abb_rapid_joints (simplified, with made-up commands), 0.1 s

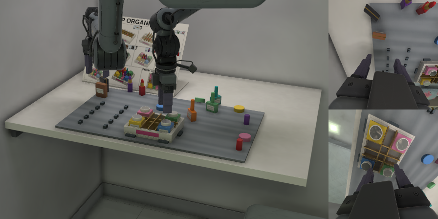R joints 66 -8 -120 95 -66 -26 99, 219 67 100, 0 0 -100, 100 8 0, 60. L joints 8 1 4 91 3 -99 -45, 477 284 133, 0 0 -100, -61 -79 0, 66. Torso joints 586. Base. Camera -1319 312 767, 90 -14 -40, -14 -99 3
T_ROB_R: MoveAbsJ [65.5,-8.3,-119.7,94.5,-66.1,-26.2,99.0], v10, fine, tool0;
T_ROB_R: g_MoveTo 60.3;
T_ROB_L: MoveAbsJ [7.8,1.1,3.9,90.9,3.4,-99.0,-44.9], v10, fine, tool0;
T_ROB_L: g_MoveTo 66.3;
Set_torso [585.6];
Set_base [0.0,0.0,0.0];

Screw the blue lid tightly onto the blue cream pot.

T_ROB_R: MoveAbsJ [67.5,-8.1,-120.7,93.1,-64.0,-23.8,88.7], v150, fine, tool0;
Set_base [0.1,0.1,0.0];
